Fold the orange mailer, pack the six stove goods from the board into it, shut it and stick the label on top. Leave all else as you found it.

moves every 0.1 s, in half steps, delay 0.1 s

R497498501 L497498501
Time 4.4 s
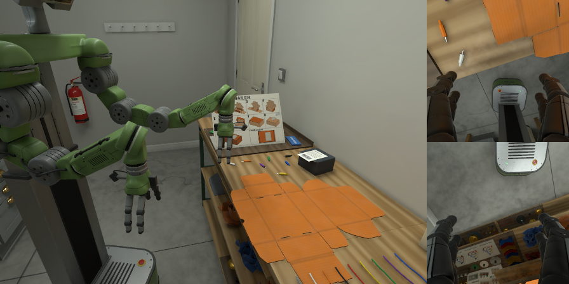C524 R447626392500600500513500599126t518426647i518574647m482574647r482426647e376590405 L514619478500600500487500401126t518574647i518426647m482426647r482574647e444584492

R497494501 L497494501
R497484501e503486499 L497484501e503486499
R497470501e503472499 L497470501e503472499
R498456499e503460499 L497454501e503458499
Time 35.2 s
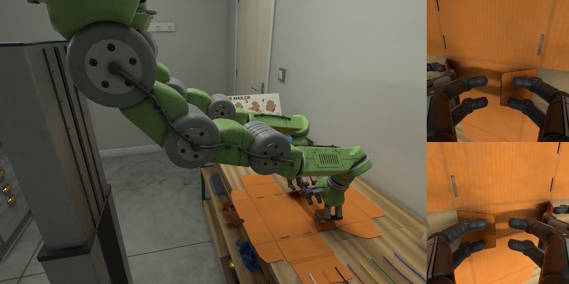C524 R591641408492594533479466592025t518478630i518519631m482519630r482472631e528555362 L586641431507594467479534592030t518528631i518481631m482481631r482520631e508559443

R494530506501502498500t500509496i500488493m500488493r500518493 L499532494t500483493i500517489m500517489r500480489
R495522504t500520490i500478484m500479484r500529484 L497524493t500476488i500525480m500525480r500468480
Rt500522488i500473480m500474481r500531481 Lt500480489i500524482m500524482r500472481
Rt500517492i500480487m500480487r500522488 Lt500486495i500516491m500519489r500479488
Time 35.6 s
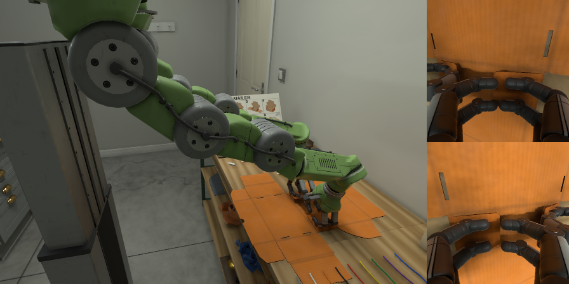C524 R591647410493594533479466592000t518488624i518503622m482504622r482492622e530554364 L587647430507594467479534592000t518511624i518498621m482495623r482507623e510558443

Rt500513496i500484493m500482492r500518492 Li500516492m500520489
R494490498t500513495i500483491m500481490r500519491 L496490500t500487495i500518490m500521488r500478487
R493466493t500513494i500482488m500480488r500520488 L496464502t500503506i500491506m500494505r500505505
R494436484t500497505i500509505m500508505r500496505 L495434508r500507505
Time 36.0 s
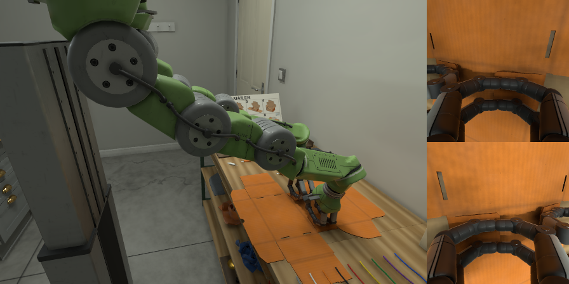C524 R591646410493594533479466592000t519492626i518503626m482504626r482492626e528556363 L587646430507594467479534592000t518508626i518498626m482495627r482506627e508559443

R499410471r500496505 L490408522r500506504
R505406466r500496504 L486408529r500503501
R503442476 L489442521
R499480490r500499500
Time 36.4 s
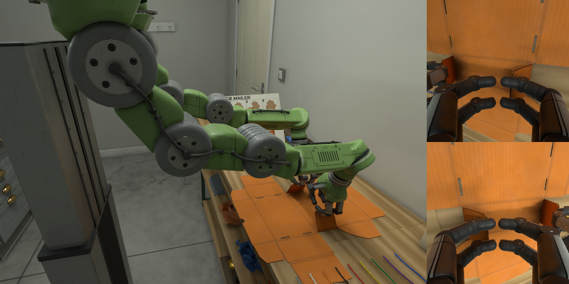C524 R592630404494594533479466592005t519489631i518510630m482510630r482489631e523555358 L585629435508594467479534592006t518511631i518489630m482489630r482511631e504557444

hold
L502500501
hold
hold
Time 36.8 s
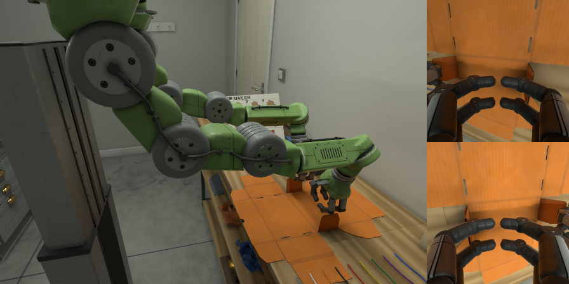C524 R592630404493594533480466592006t519489631i518511630m482511630r482489631e524555358 L586629435507594467479534592006t518511631i518489630m482489630r482511630e504557445

hold
R459494471494500498500t500499500i500501500m500501500r500499500 L452494507506500502500t500501500m500499500r500501500
R423492446489500498500t500493500i500507500m500506500r500494500 L411494517512500503500t500506500i500494500m500494500r500507500
R401494432487500499500t500487501i500512500m500512500r500488500 L385494519514500504500t500512501i500488500m500488500r500512500
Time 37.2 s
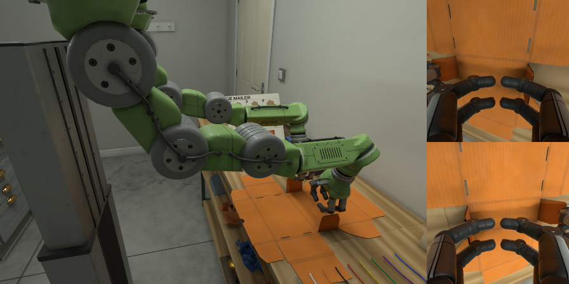C524 R587629400493595531479469593007t519488631i518512630m482512630r482488631e515559355 L580628437507595469479531593007t518512631i518489630m482488630r482511630e495561443

R401492432485500497500t500485500i500515500m500515500r500485500 L383492520514500504500t500515500i500484500m500485500r500515500
R404494431485500497500 L382496521514502504500i500488500
R407494433485498497500 L383498523514502504500m500493500r500507500
R409494434484498499500 L384498521513500506500
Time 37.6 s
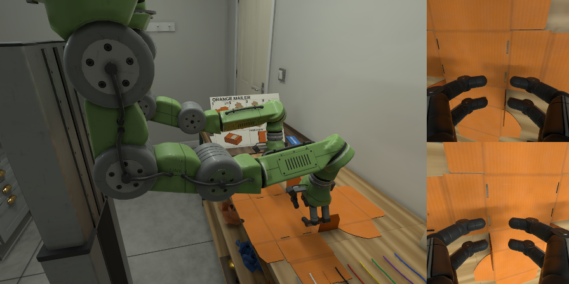C524 R567627386497598522479478595037t519473631i518526631m482526630r482474631e493565348 L556627442506598479479522595037t518527631i518474631m482474630r482526631e473567441

R406496435486500500500 L387500520515500507500
R409508434486500500500 L391514518515500507500e411516483
R417528437487500499500 L400532515513500506500e418520483
R444556457491500499500e456510486 L431556511e445526489
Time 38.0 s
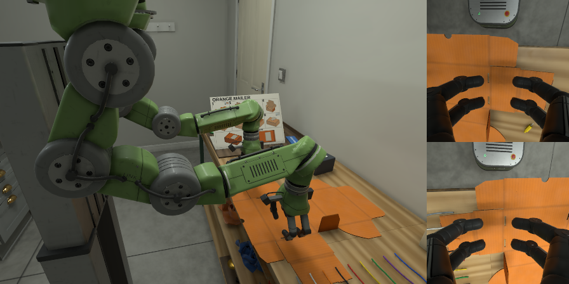C524 R549628373498599512478488597039t519472631i518528631m482527630r482472631e474568342 L534629446503599489478512597039t518528631i518472631m482472630r482528631e453570437

R471580479494500501500 L465574506503502502500
R490586494 L489582502
R499578497 L497576501502500501500
R501558498 L500558500
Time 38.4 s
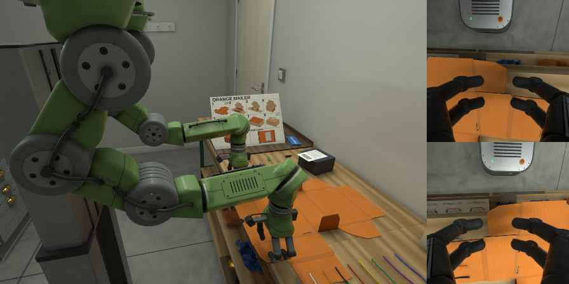C524 R543644369498600508478491597039t519472631i518528631m482527630r482472631e472571341 L527643447501600491478509597039t518528631i518472631m482472630r482528631e450575437

R498536499 L498536499
R495514504 L498514492
R492502512 L498502484
R493500515 L497500482
